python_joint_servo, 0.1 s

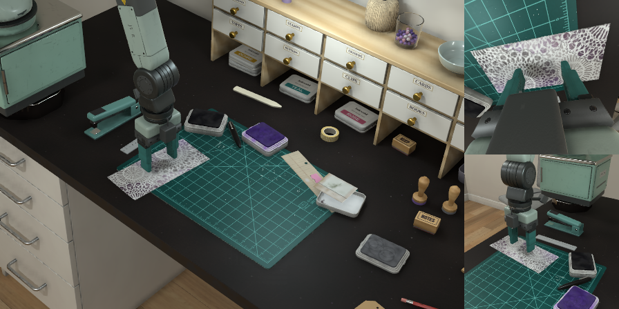R joints -9 55 -1 108 5 17 11, 446 37 34, 0 0 -100, -11 -99 0, 64. Camera 1435 -907 1180, -49 60 -64, 75 66 4
arm.servo_j([-0.165, 0.966, -0.024, 1.885, 0.081, 0.288, 0.186])
arm.gripper.move(0.064)

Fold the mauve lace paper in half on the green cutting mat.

arm.servo_j([-0.167, 0.981, -0.023, 1.880, 0.082, 0.278, 0.187])
